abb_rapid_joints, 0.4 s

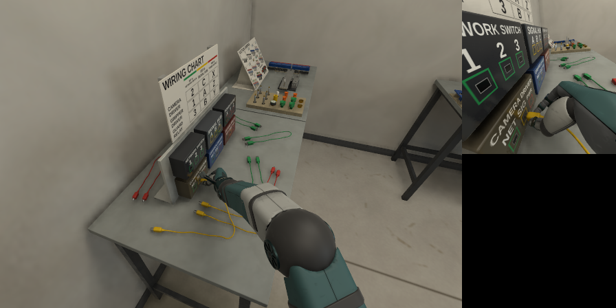R joints -67 54 78 -7 64, 334 724 51, -30 67 -68, 93 35 -7, 1, tips 15 37 123, 16 61 125, 7 45 63. Torso joints 600. Base. Head 46 41. Camera -1 233 710, 52 54 -66, 72 -70 0
MoveAbsJ [-66.6,54.3,78.1,-6.8,64.3], vmax, fine, tool0;
g_MoveTo 0.7;
Set_thumb [15.3,37.0,123.4];
Set_index [15.8,60.5,124.7];
Set_middle [6.7,44.7,62.9];
Set_torso [599.8];
Set_base [0.0,0.0,0.0];
Set_head [45.7,41.2];

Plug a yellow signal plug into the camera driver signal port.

MoveAbsJ [-67.0,55.0,76.8,-6.0,65.0], vmax, fine, tool0;
g_MoveTo 0.1;
Set_thumb [21.1,70.6,105.5];
Set_index [22.6,26.5,105.7];
Set_middle [6.7,44.9,63.0];
Set_head [45.8,41.2];
